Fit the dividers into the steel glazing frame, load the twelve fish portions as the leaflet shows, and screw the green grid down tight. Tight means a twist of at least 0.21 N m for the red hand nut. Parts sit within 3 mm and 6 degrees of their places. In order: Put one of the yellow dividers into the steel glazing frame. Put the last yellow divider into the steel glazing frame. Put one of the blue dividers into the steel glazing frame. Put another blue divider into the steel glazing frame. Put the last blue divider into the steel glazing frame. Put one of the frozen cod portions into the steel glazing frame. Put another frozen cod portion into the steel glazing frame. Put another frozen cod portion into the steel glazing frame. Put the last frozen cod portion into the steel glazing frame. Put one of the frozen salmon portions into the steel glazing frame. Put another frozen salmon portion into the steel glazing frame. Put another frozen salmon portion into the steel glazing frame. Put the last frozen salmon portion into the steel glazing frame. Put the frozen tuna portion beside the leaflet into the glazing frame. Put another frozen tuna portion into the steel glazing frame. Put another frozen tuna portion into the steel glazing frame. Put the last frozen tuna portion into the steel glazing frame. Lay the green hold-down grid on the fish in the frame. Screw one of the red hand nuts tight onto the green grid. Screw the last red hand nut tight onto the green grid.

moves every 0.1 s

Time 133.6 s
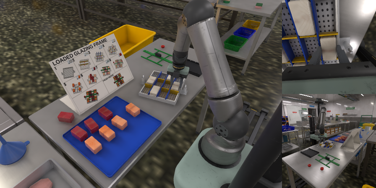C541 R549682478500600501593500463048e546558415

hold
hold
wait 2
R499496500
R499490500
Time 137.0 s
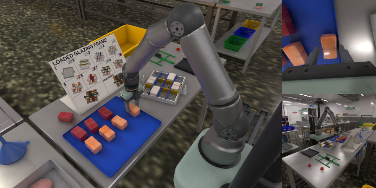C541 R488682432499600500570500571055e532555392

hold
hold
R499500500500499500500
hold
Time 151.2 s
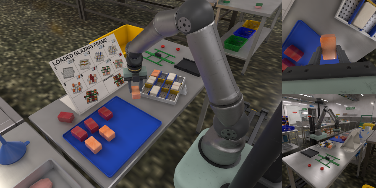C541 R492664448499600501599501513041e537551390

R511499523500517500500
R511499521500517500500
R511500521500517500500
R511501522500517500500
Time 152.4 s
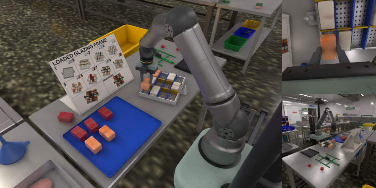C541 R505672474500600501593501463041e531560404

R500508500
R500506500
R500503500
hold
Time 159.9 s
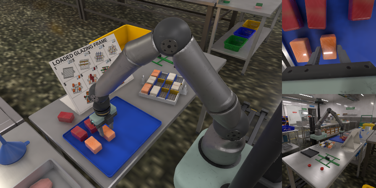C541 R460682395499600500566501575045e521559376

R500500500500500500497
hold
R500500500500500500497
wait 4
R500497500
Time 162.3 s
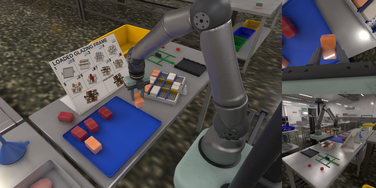C541 R496663433499600500591501542041e545546384

R535501534500516500500
R534501535500515499500
R534501535500515499500
R534501534501516500500
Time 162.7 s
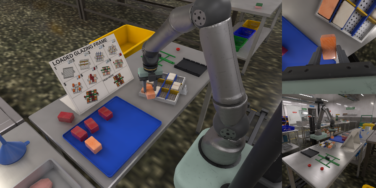C541 R511664448500600500598500519041e547547389

R534500534501516500500
R533500534500516500500
R532500535500516500500
R533499535500516500500
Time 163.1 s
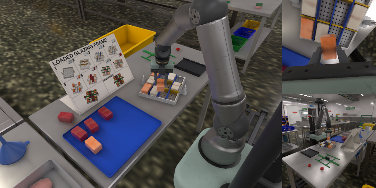C541 R526664464499600500600501494041e547549396

R534500535500516500500
R534500536501515500500
R533500536501513500500
R532501534500511499500
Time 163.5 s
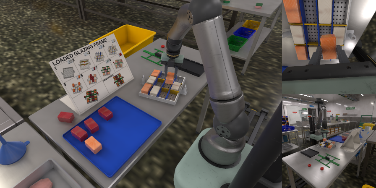C541 R541664480499600501596501472041e548553406

R532503533500508499500
R529505529500505500500
R524508524
R516512517501501500500
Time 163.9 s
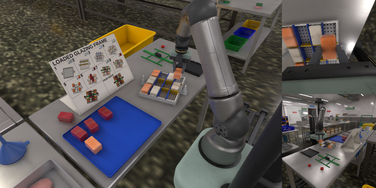C541 R553667493500600500593500464041e549559417

R510515511
R505513506e496509510
R503510504500500500500
R500508501
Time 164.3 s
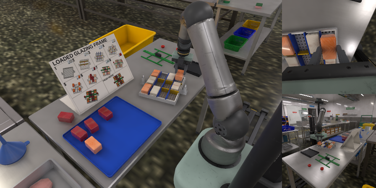C541 R556672496500600501593500463041e548562422

R501506501
hold
hold
hold
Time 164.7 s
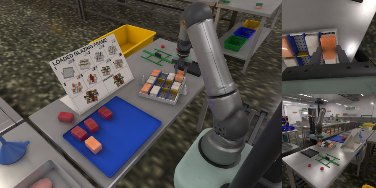C541 R556674497500600501593500463041e548563423

R499501500
R499503500
R499506500
R500509500
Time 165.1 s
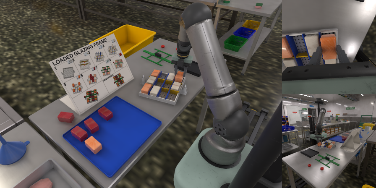C541 R556676497500600501593500463041e547564424

R500509501
R500508500
R500507500
R500505499
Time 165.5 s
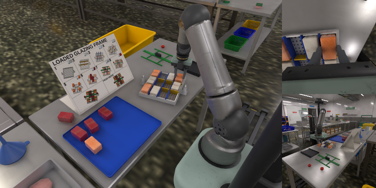C541 R556680497500600501593500463041e547565426

R500502500
hold
R500500500
hold
R500500500500500500505
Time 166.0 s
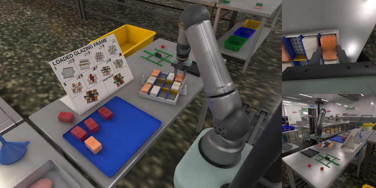C541 R556680497500600501593501463043e547566426

hold
hold
hold
R500497500
R500493500
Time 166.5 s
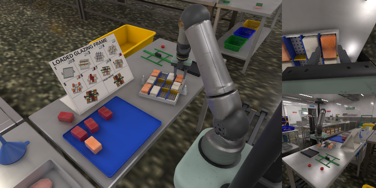C541 R556679497500600501593500463046e547566426

R500490500
R499488499
R494485495
R489483488
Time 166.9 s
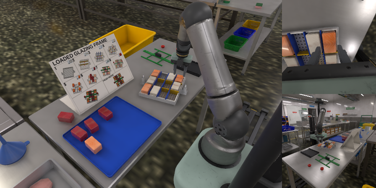C541 R554673495500600501593501463046e547563422

R481486479500499500500
R475491473500497500500
R470497468500495500500
R468500466500493500503
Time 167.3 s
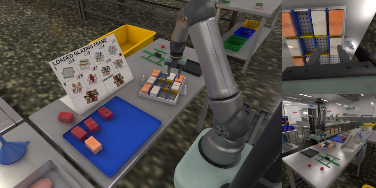C541 R543670482500600501595501468046e546557412

R468500465500491500500
R468500465499489500500
R467500466499487500500
R465500466500487500500
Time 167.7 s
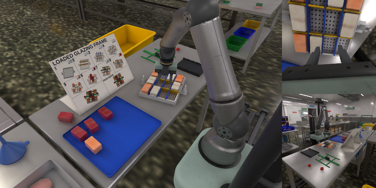C541 R528670467500600501599501486049e545552402

R465500466500487500500
R466500466499486500500
R467499466500486500500
R467499465500487500503
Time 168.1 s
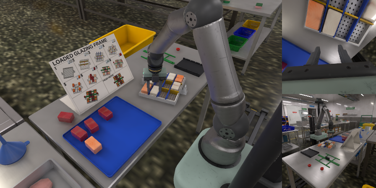C541 R514670451500600501600500507051e544549393

R466498464500487500500
R467499464499486500500
R466500464499486500500
R464500464500487500500
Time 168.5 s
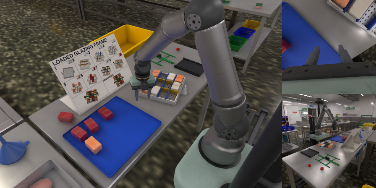C541 R499670435500600501596500527052e542548387

R465500463500487500500
R466499463500486500500
R467501464500486500500
R467502465499487501503e488504487
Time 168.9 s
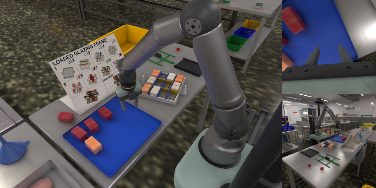C541 R484670419500600501588500547052e539549381

R467500465499487501500e488504487
R467498464500487500500
R467499464500487500500
R466501465500487500500
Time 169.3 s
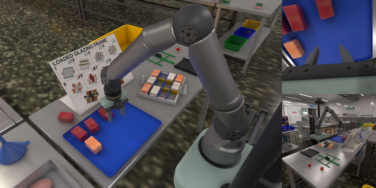C541 R469669402500600500577500564055e533551375

R466501466500488500500
R466500465500490500500
R468502464500492501500
R470506466500495501500
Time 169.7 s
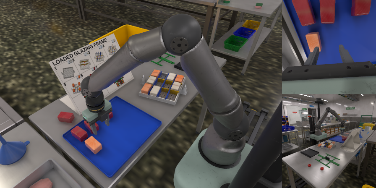C541 R455670387499600501567500574055e525555371

R475511473500497500500
R480516480
R487518488
R493517495
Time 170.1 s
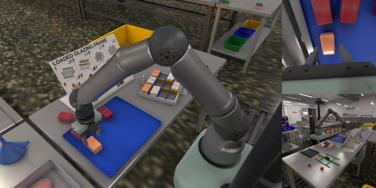C541 R447677379500600501566500575055e517561367

R498514499
R499510499
R500508499
R501507499
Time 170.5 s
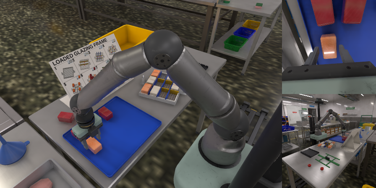C541 R447682379500600501566500575055e515563367

R501504500
hold
hold
R500500500500500500497
R500500500500500500496
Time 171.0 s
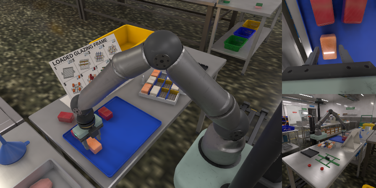C541 R447682379499600501566500575051e514564367

hold
R500500500500500500497
hold
R500500500500500500497
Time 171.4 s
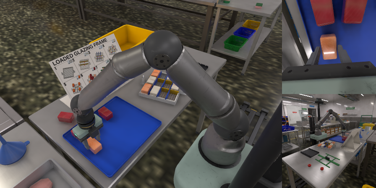C541 R447682379499600501566500575045e514564367

hold
R500500500500500500497
hold
R500500500500500500497
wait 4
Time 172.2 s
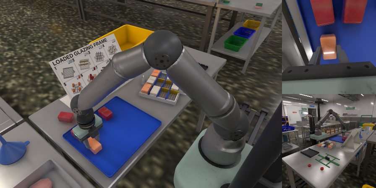C541 R447682379499600501566500575041e514564367

R500497500
R500494500
R499489500
R499484500
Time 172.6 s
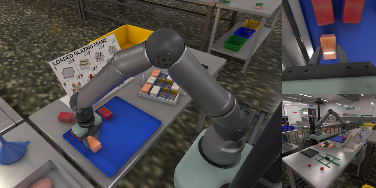C541 R447679379499600501566500575041e515563367

R501477501
R505473503
R515472511
R525475520500502500500
